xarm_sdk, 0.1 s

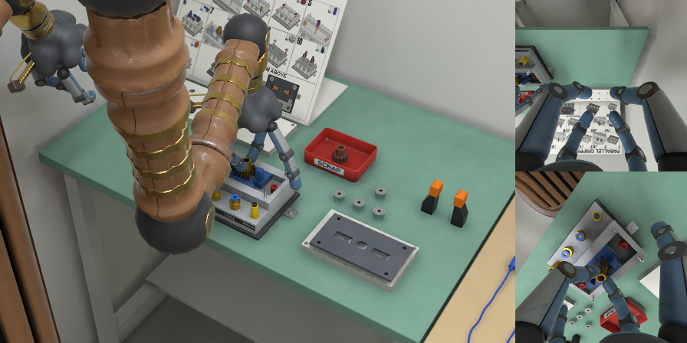R 522 8 93, 0 1 -100, 99 10 0, 12, tips 0 -17 178, 116 0 177, 0 15 178, -116 0 177. L 380 304 221, 46 6 -88, -72 61 -33, 50, tips 0 35 179, 35 0 179, 0 -35 179, -34 0 179. Base. Camera -348 -800 1102, 56 50 -66, 67 -74 0
right.set_servo_cartesian([522.4, 8.1, 93.4, 179.9, -0.4, 96.0])
right.set_gripper_position(53)
right.move_thumb(0.0, -16.5, 178.0)
right.move_index(116.4, 0.0, 177.1)
right.move_middle(0.0, 15.3, 177.8)
right.move_ring(-116.0, 0.1, 177.0)
left.set_servo_cartesian([380.3, 304.0, 220.8, -159.5, 19.2, -123.4])
left.set_gripper_position(217)
left.move_thumb(0.0, 34.8, 179.2)
left.move_index(35.0, 0.0, 178.9)
left.move_middle(0.0, -34.6, 178.9)
left.move_ring(-34.1, 0.0, 178.7)
base.move(0.0, 0.0, 0.0)

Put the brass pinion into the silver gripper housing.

right.set_servo_cartesian([522.0, 8.7, 90.7, 179.9, -0.4, 96.0])
right.set_gripper_position(0)
right.move_thumb(0.0, -3.6, 170.6)
right.move_index(116.3, 0.0, 177.1)
right.move_middle(0.0, -3.8, 166.6)
right.move_ring(-115.9, 0.1, 177.1)
left.set_servo_cartesian([380.4, 303.9, 220.8, -159.6, 19.3, -123.5])
left.set_gripper_position(214)
left.move_thumb(0.0, 34.5, 178.3)
left.move_index(34.9, 0.0, 178.5)
left.move_middle(0.0, -34.4, 178.4)
left.move_ring(-34.4, 0.0, 178.4)
base.move(-0.1, 0.0, 0.0)
